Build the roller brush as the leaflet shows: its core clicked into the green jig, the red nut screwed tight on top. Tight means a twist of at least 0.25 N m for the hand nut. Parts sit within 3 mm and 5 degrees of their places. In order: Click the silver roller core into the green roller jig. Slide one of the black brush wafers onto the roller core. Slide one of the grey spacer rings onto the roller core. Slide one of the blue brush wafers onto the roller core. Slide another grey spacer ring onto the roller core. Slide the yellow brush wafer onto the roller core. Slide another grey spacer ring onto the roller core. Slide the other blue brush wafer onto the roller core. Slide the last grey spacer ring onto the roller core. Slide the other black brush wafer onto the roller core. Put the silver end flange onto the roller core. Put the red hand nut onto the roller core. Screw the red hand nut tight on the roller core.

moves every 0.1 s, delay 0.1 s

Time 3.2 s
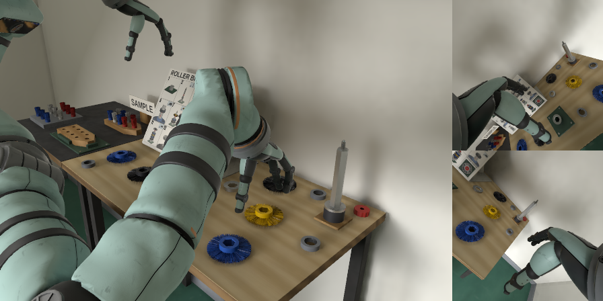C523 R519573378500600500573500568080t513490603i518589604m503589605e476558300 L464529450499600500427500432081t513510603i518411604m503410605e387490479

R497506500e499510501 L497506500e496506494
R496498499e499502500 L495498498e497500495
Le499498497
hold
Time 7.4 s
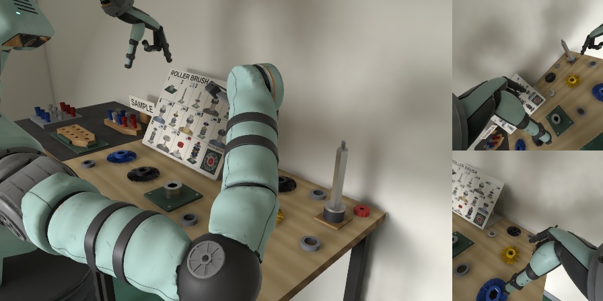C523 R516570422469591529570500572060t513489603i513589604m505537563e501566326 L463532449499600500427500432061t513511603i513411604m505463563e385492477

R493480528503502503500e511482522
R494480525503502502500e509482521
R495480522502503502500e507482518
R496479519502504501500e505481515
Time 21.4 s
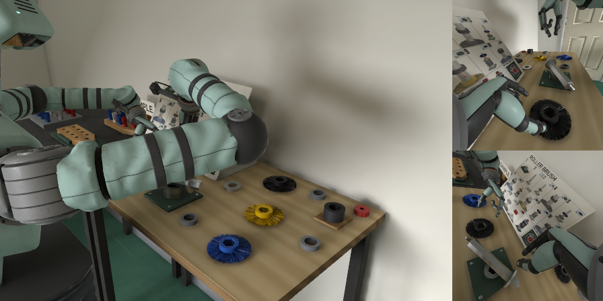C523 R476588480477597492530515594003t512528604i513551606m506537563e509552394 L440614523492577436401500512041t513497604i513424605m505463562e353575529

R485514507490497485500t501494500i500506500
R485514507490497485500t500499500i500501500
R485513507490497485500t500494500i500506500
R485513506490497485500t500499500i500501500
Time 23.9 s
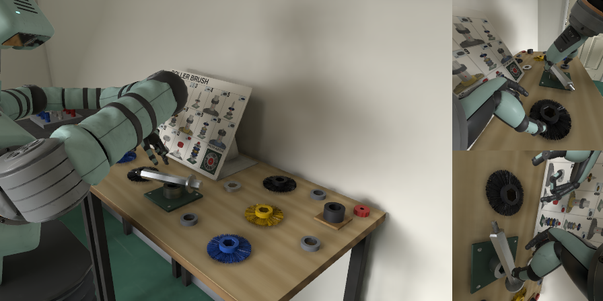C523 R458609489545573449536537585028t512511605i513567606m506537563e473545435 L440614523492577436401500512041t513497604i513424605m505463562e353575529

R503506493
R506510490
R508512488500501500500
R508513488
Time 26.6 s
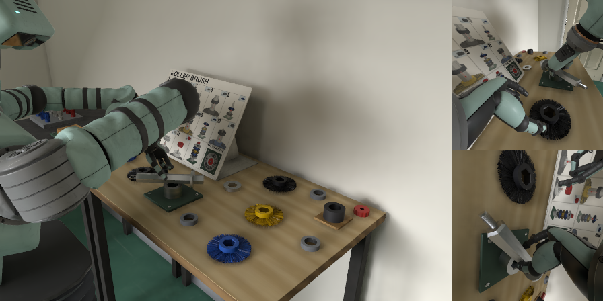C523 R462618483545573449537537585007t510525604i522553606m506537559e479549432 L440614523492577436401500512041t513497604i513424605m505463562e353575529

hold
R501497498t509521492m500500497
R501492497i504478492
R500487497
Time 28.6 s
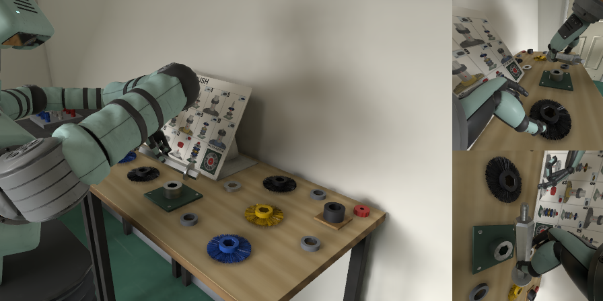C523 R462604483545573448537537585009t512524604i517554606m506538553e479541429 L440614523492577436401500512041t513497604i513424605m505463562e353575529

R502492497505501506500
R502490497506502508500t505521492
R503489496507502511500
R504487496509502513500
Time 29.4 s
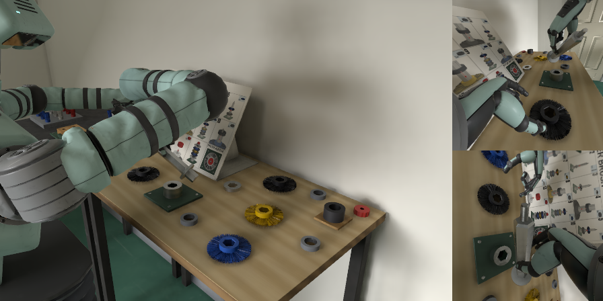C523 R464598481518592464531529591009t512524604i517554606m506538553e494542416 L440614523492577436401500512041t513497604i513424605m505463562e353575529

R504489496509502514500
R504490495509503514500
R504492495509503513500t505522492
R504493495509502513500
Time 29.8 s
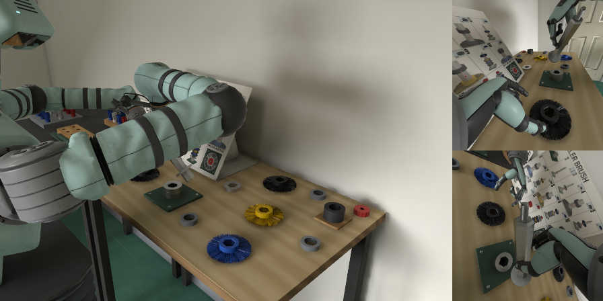C523 R465594481497597477528523593009t513524604i517554606m506538553e502546406 L440614523492577436401500512041t513497604i513424605m505463562e353575529

R504494495510502514500
R504495495510502514500
R505496495509502514500
R504496496509502514500
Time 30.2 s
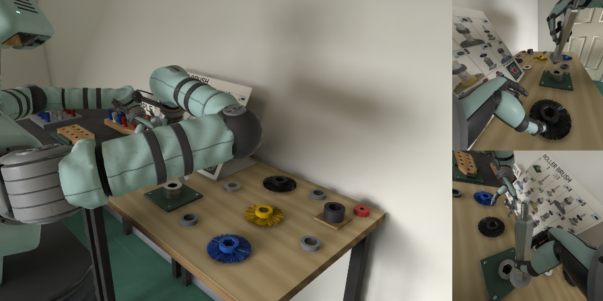C523 R466592480476597492527514595010t515524604i516554606m506538553e508553396 L440614523492577436401500512041t513497604i513424605m505463562e353575529

R504496496509502514500
R504497496509502513500
R503498495509502513500
R502500496509502512500
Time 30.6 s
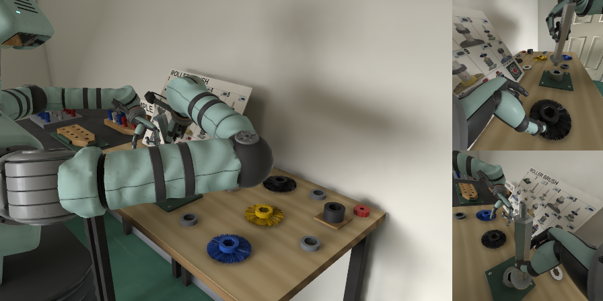C523 R468591479456590506528507596010t515524604i516554605m506538553e512562387 L440614523492577436401500512041t513497604i513424605m505463562e353575529

R502502497507502511500
R501503498506501509500
R501502498505501506500
R500500498503500503500t504522492
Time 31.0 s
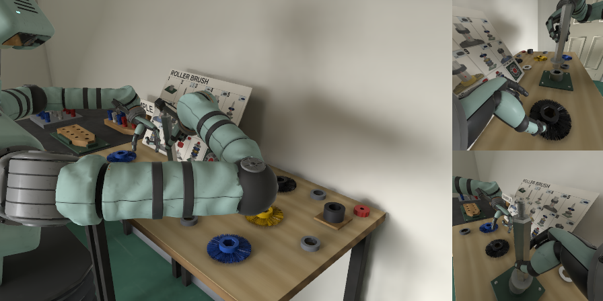C523 R468592478442580517530501595010t515524604i516554605m506538553e513570380 L440614523492577436401500512041t513497604i513424605m505463562e353575529

R499499498501500502500
hold
R499498499
hold
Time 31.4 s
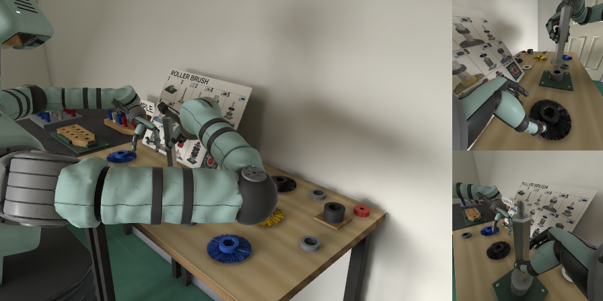C523 R468593478439577519530500595010t516523604i516554605m506538553e513572378 L440614523492577436401500512041t513497604i513424605m505463562e353575529

hold
hold
hold
hold
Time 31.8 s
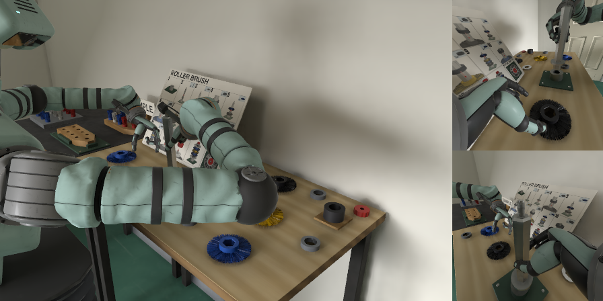C523 R468593478439577519530500595010t516523604i516554605m506538553e513572378 L440614523492577436401500512041t513497604i513424605m505463562e353575529

R499498499
hold
hold
hold
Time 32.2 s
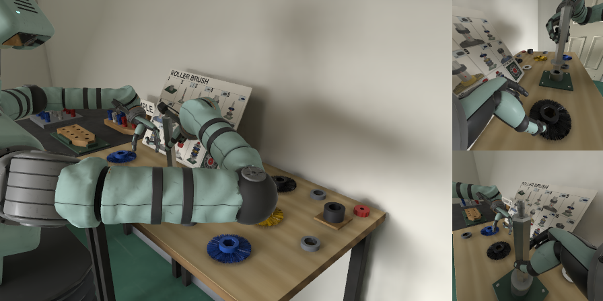C523 R468593478439577519530500595010t516523604i516554605m506538553e513572378 L440614523492577436401500512041t513497604i513424605m505463562e353575529

R499498499501501501500
R500499499
R500500498501502502500
R500501498501502503500
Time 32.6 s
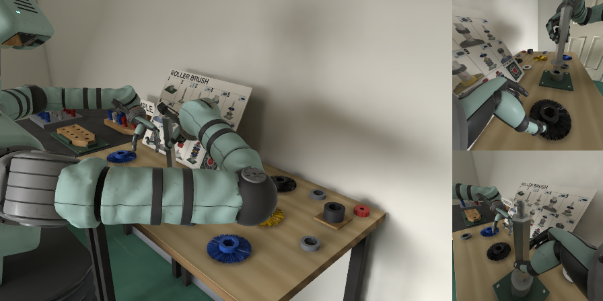C523 R468593479439576520531499595010t516523604i516554605m506538553e513573378 L440614523492577436401500512041t513497604i513424605m505463562e353575529

R500501498501502502500
R500500499501502502500
hold
hold
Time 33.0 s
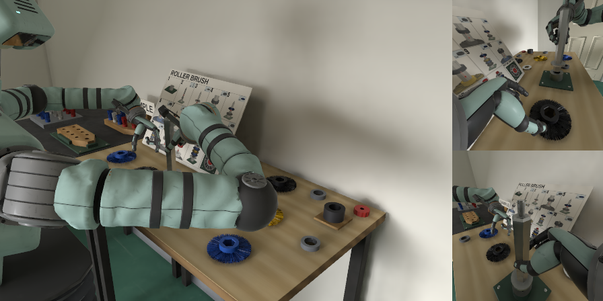C523 R468594478437574523534499594010t516523604i516554605m506538553e513575377 L440614523492577436401500512041t513497604i513424605m505463562e353575529

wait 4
R500500498
R500501498501500500500
R499502499
R499502499
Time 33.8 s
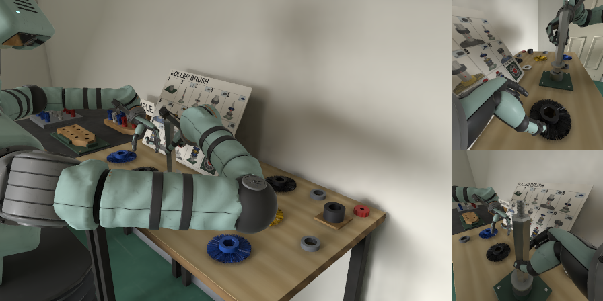C523 R468595478436573524534499594010t516523604i516554605m506538553e513575376 L440614523492577436401500512041t513497604i513424605m505463562e353575529

R500502499
R500502499
R499503498
R499503498
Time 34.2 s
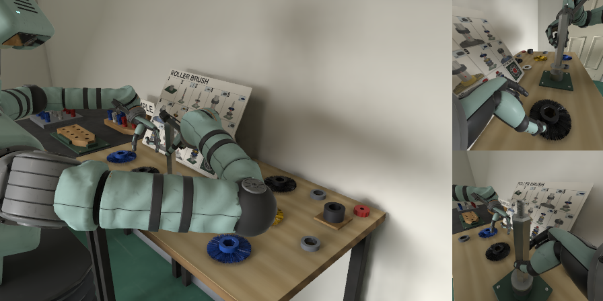C523 R468597479436573524534499594010t516523604i516554605m506538553e512577376 L440614523492577436401500512041t513497604i513424605m505463562e353575529

R500503499
R500503499
R499503499
R499502499
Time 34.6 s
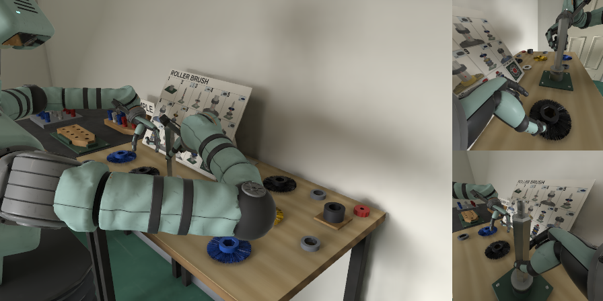C523 R468599478436573524534499594010t516523604i516554605m506538553e512578376 L440614523492577436401500512041t513497604i513424605m505463562e353575529

R500502499
R500503499
R499503499
R499503499
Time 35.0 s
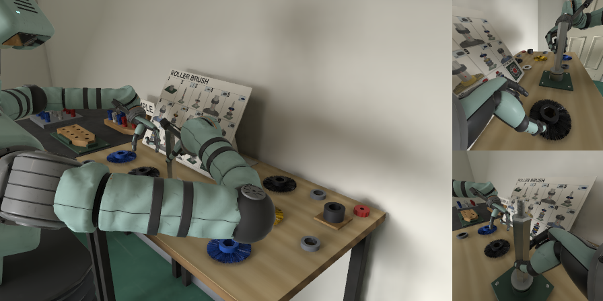C523 R468602479436573524534499594010t516523604i516554605m506538553e512580376 L440614523492577436401500512041t513497604i513424605m505463562e353575529

R499502498
R499502498
hold
R500498499
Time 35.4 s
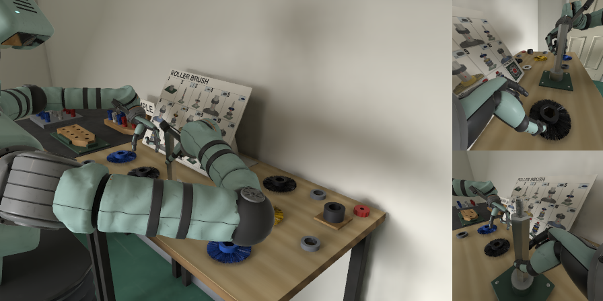C523 R468603478436573524534498594010t517523604i516554605m506538553e512580376 L440614523492577436401500512041t513497604i513424605m505463562e353575529

hold
hold
hold
hold
hold
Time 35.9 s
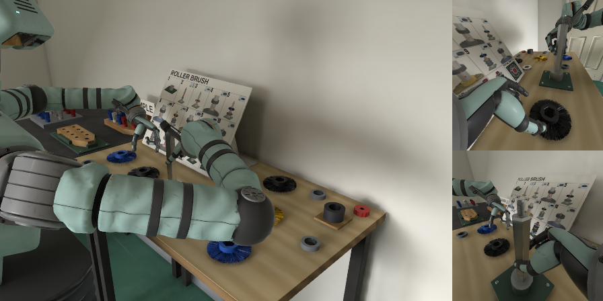C523 R468603478436573524534499594010t517523604i516554605m506538553e512580376 L440614523492577436401500512041t513497604i513424605m505463562e353575529

R499497499
R499495499
R499494499
R499494499
R499494499
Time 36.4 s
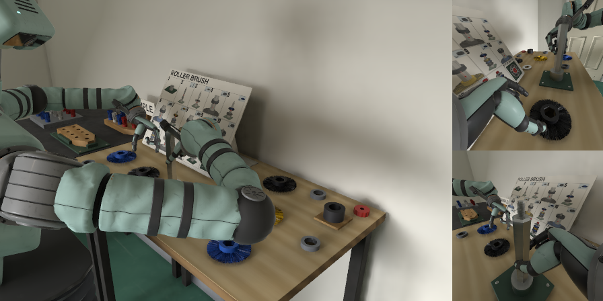C523 R468602478436573524534499594010t516523604i516554605m506538553e512580376 L440614523492577436401500512041t513497604i513424605m505463562e353575529

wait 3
Rt505523492
hold
hold
L499502495
L499507491e501511498
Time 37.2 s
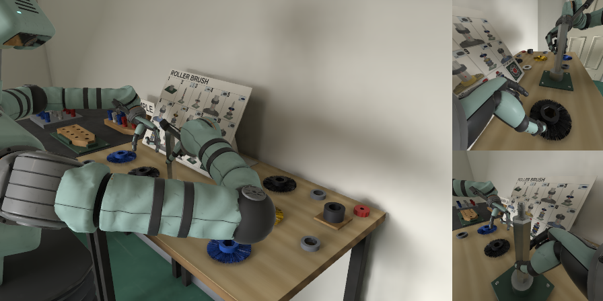C523 R468602479436573524534499594010t515523605i516553605m506538553e512580376 L440614523492577436401500512041t513497604i513424605m505463562e353575529

L498514486e500517497
L498519482
L498519482
L498516484
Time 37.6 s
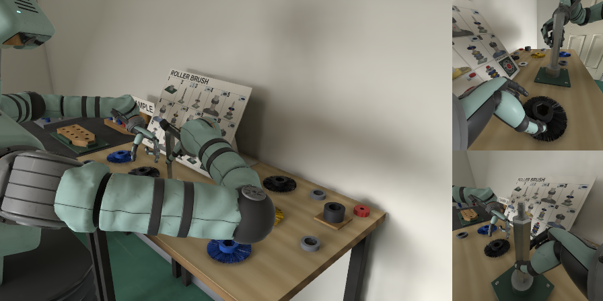C523 R468602479436573524534499594010t515523605i516553605m506538553e512580376 L440621517492577436401500512041t513497604i513424605m505463562e351580528

L498511488
Rt506524491i501479491 L499506492
L499502495
hold
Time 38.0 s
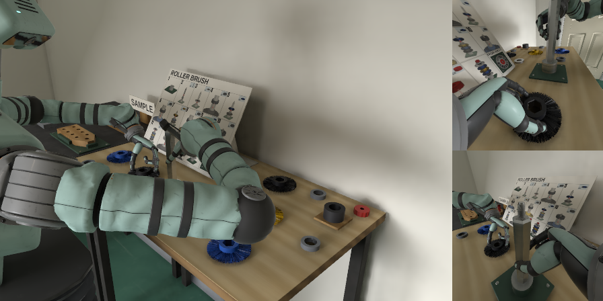C523 R468602479436573524534499594010t515523605i517553605m506538553e512580376 L440626513492577436401500512041t513497604i513424605m505463562e350583527

hold
R499498499t505518494i499482493 Lt500496500i500504500
R499499499t502506498i499494498 L500498498t500494500i500506500
R499499499t500499500i501501500 Lt500494500i500506500
R500499498t500499500i501501500 Lt500496500i500506500
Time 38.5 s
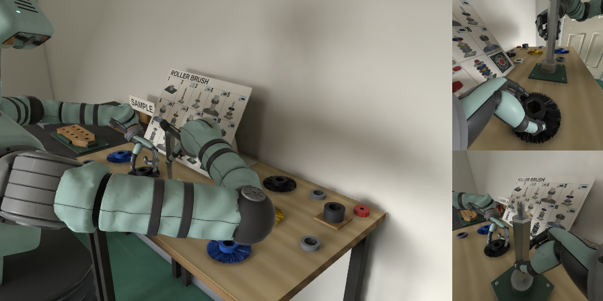C523 R468602479436573524534499594011t516522605i516554605m506538553e512580376 L440626512492577436401500512036t513494604i513428605m505463562e350583527

R503496497t500499500i501502500 Lt500496500i500506500
R508493495t500498500i501502500 Lt500496500i500505500
R516492492t500494500i500505500m500500501 Lt500496500i500505500
R522493489500499500500t499496500i498504500m500499504 Lt499500500i500502500
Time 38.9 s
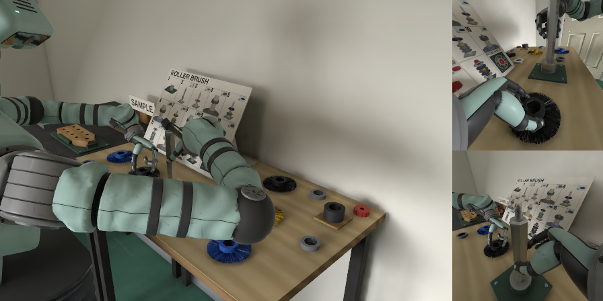C523 R470601478436573524534499594014t515520605i518557606m506538553e512579375 L440626512492577436401500512028t513490604i513435605m505463562e350583527

R524497483500498499500t498493500i497509500m500500505 Lt500495500i500505500
R525502478499497499500t498498500i497504500m500500505 Lt500488499i501511498m500500497
R522510473499495499500t498494500i497508500m499500505 Lt501483498i502516497
R518516469500493499500t499498500i498503500 Lm500500497
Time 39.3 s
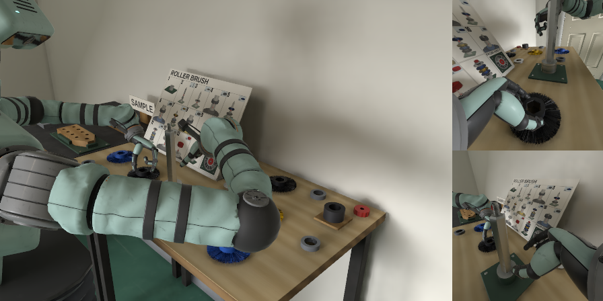C523 R481600471436574522532499595024t514514605i515564606m506537558e513577366 L440626512492577436401500512026t513488605i513436605m505463561e350583527

R516520467499492499500t500493500i499507500m500499503 L499495499t501482497i502517497m500500497
R514522466499491498500t500498500i500502500 L499490498
R512521469499492498500t500494500i500507500 L500483498t501485497i501514497m500500497
R510517473499493499500t500497500i500503500 L501475497500499500500t501490499i500509498
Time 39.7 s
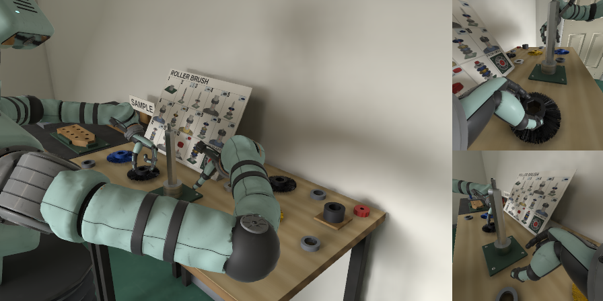C523 R489609457436575514520499598032t513509605i513570606m505536562e511580354 L440625512492577436401500512025t513488605i514437606m505463557e350583527

R507512481499495499500t500494500i500505500 L503466494500497500500t501492499i500508498m500500498
R503507489499497499500 L505459491500495500500m500500498
R501502494 L506454489500494500500t501489499i501511499
R500500497 L508451488499494500500t500487498i501512498m500499498
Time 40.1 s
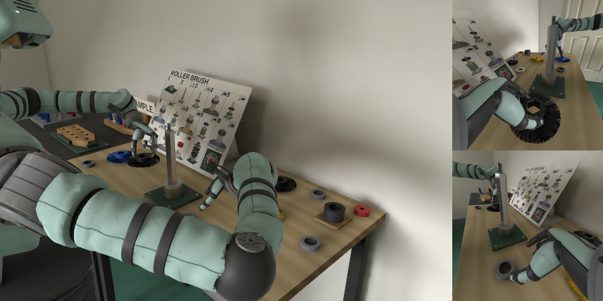C523 R492616448436577509513500599040t513504605i513576606m505536562e509582348 L442611510495577436400500508026t513488605i513436605m505463555e349576529

L509449487499493500500t500486498i501514498
L509449486500493499500t501484498i502516497
L508450486500493499500t502483497i502517496e505475501
L508452486500493500500e507474500
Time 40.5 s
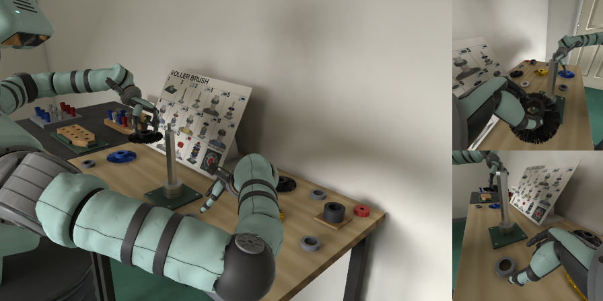C523 R492616447436577508513500599041t513502605i513576606m505536562e509582348 L446590504501577436400500498025t513487605i513437605m505462553e349565529

L510459483499494500500e511480500
L512467481499496499500e514486500
L515479479500497499500e518491500
L517488477
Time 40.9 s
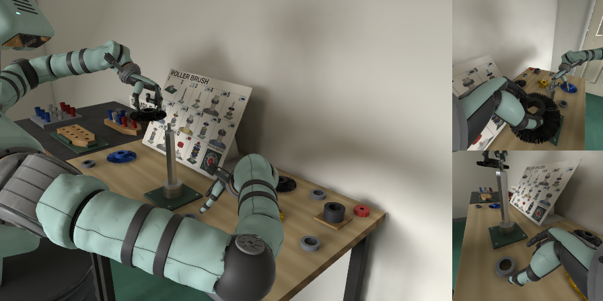C523 R492616447436577508513500599041t513502605i513576606m505536562e509583348 L451572497507577436401500489025t513488605i513437605m505462553e353555529

L517496474
L517500474t501485497i502514497
L516500476t501483497i502516497
L513500480i502517496
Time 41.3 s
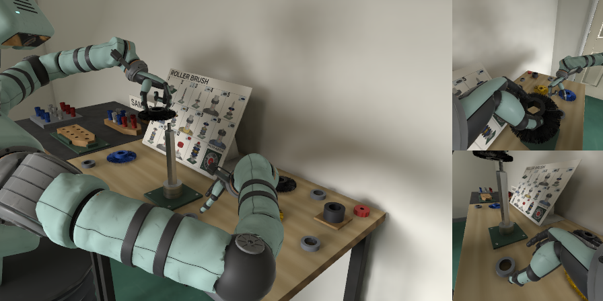C523 R492616447436577508513500599041t513502605i513576606m505536562e509582348 L459570487508577436401500487025t513488605i513437605m505462553e362553529

L508499486
L504499491t500488499i501512498
L501499496t500492499i501507499
L500498499
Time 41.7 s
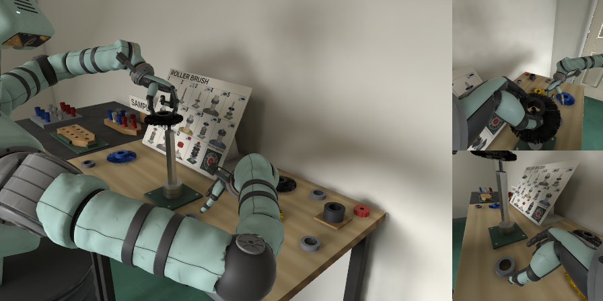C523 R492616447436577508513500599041t513502605i513576606m505536562e509582348 L464570480508577436401500487026t513488605i513437605m505462553e368553529

hold
hold
L499499499
hold
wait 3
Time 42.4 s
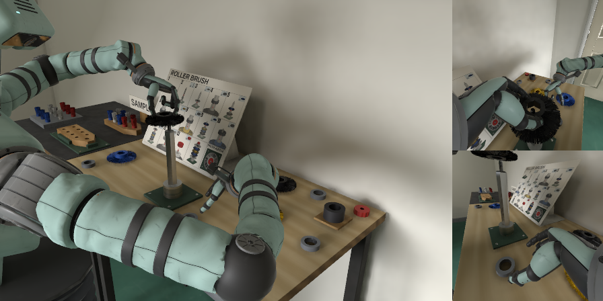C523 R492616447436577508513500599041t513502605i513576606m505536562e509582348 L465570480509577436401500487026t513488604i513436605m505462553e369553529

hold
R499498500
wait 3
L500499500500499500500
L501501500
L501502499500499500500
L502502499500499500500
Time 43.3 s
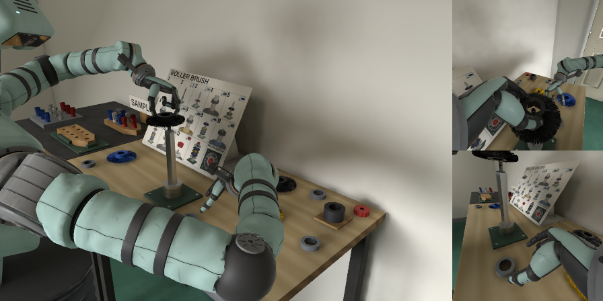C523 R492616447436577508513500599041t513502605i513576606m505536562e509582348 L465571480509577436401500486026t513488604i513436605m505462553e369553529

L503501499500499500500
L502502499500498500500
L501503499
L500503500
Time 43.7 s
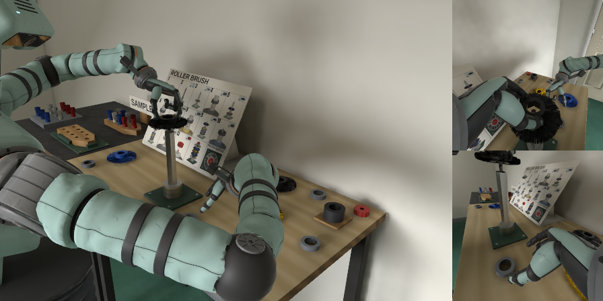C523 R492616447436577508513500599041t513502605i513576606m505536562e509582348 L467573480510577437401500484026t513488604i513436605m505462553e370553528

L500503500
L499503499
L499503499
L499503500
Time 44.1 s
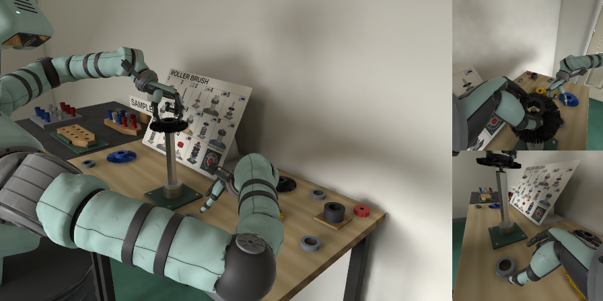C523 R492616447436577508513500599041t513502605i513576606m505536562e509582348 L467575480510577437401500484026t513488604i513436605m505462553e370554528

L499503500
L498504499
L498504499
L499503500
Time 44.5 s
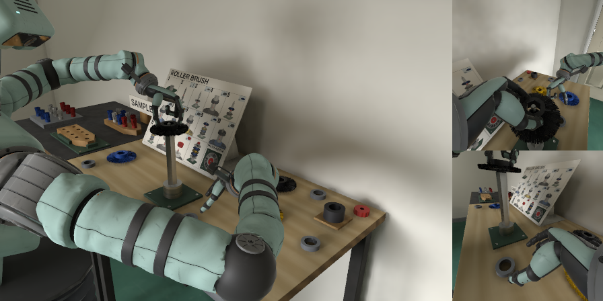C523 R492616447436577508513500599041t513502605i513576606m505536562e509582348 L467577480510577437401500484026t513488604i513436605m505462553e370555529

L499503499
L499502499
hold
hold
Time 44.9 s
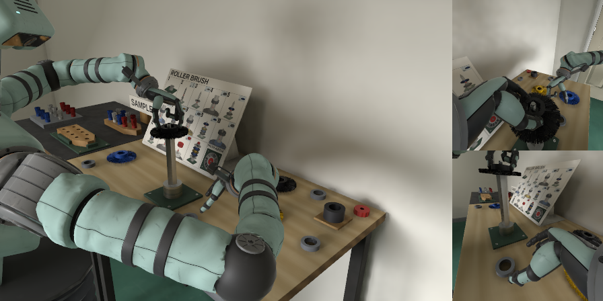C523 R492616447436577508513500599041t513502605i513576606m505536562e509582348 L467579480510577437401500484026t513488604i513436605m505462553e370556529

Lt502492499i500508499m500500501
hold
R498499500 L498500500
R495503500 L498506500
R491507500 L499514499
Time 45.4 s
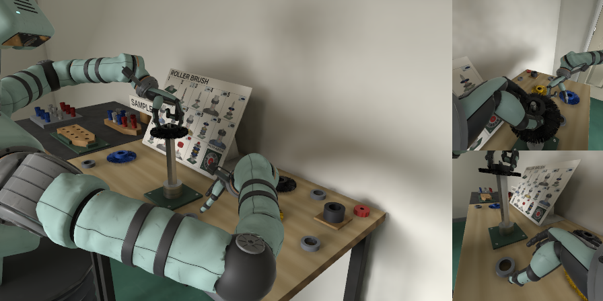C523 R492616448436577508513500599041t513502605i513576606m505536562e509582348 L467579480510577437401500484026t514488604i512436605m505462554e370557529

R486513500500499500500 L499524499
R482518501 L499533500
R481519501 L499537500t499492499
R483517500 L499538500
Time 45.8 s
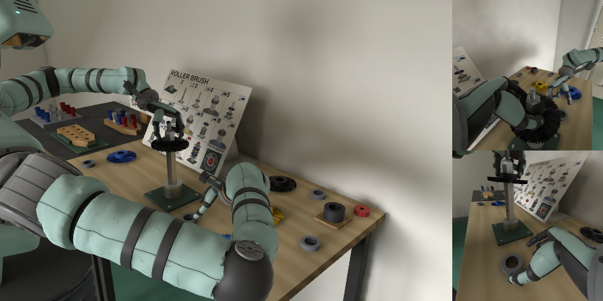C523 R487622448436577508512500599041t513502605i513576606m505536562e508586348 L467590480510577437401500484026t514488604i512436605m505462554e370563529

R487512500 L499538499
R492506500 L498537499t500491499i501509498e501519498
R497502500 L498531500t500492499
L499524500t500491499
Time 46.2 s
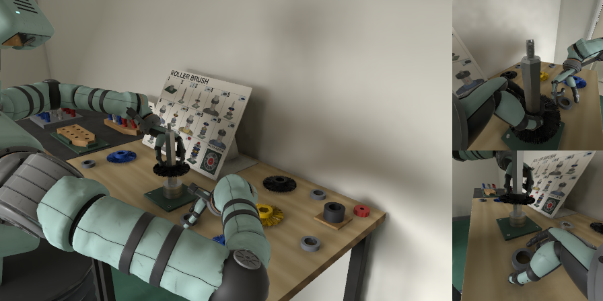C523 R481628448436577508512500599041t513502605i513576606m505536562e507590348 L467607480510576436401500484026t513488604i512436605m505462554e369572529

L499515500t500492499i501508499m500500499
L499507500
hold
hold
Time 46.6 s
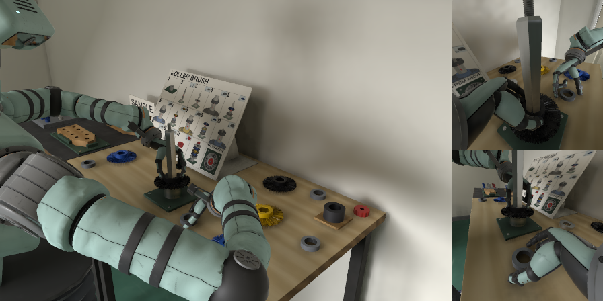C523 R481629448436577508512500599041t513502605i513576606m505536562e507590348 L467615480510577436401500484026t513488604i513436605m505462553e370576528

hold
R499498501t500503500i500497500 L499499499t500496500i500504500
Lt500499500i500499500
Rt500503500 Lt500501500
R499499500t500503500i500497500 L499499500t500502500i500499500
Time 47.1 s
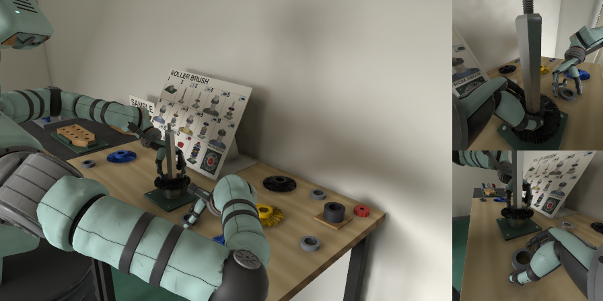C523 R481628448436577508512500599038t513504605i513574606m505536562e507590349 L467615480511577437401500484027t513489604i513435605m505462553e370576528

Rt500503500 L498497504t500502500i500498500
Rt500503500i500497500 L497494510t500503500i500497500
Rt500503500i500497500 L494491519t500508500i500491500m500501503
Rt500503500 L490490526i500491500m500500505
